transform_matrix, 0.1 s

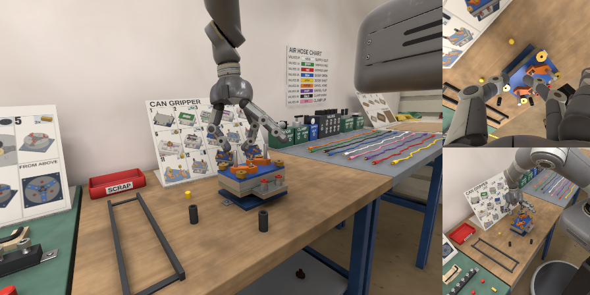R 458 223 130, -4 -4 -100, -45 -89 5, 27, tips 0 -26 176, 30 125 157, 0 24 178, -30 125 157. Base. Camera -57 367 241, 96 -19 -22, -21 -98 -6
matrix: 0.890 -0.454 -0.035 0.458 -0.455 -0.890 -0.040 0.223 -0.013 0.052 -0.999 0.130; gripper: 0.027; thumb: 0.000 -0.026 0.176; index: 0.030 0.125 0.157; middle: 0.000 0.024 0.178; ring: -0.030 0.125 0.157
base: 0.000 0.000 0.000

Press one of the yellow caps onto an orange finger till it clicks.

matrix: 0.988 -0.157 -0.014 0.496 -0.157 -0.987 -0.015 0.214 -0.011 0.017 -1.000 0.100; thumb: 0.000 -0.027 0.176; index: 0.030 0.124 0.157; ring: -0.030 0.124 0.157
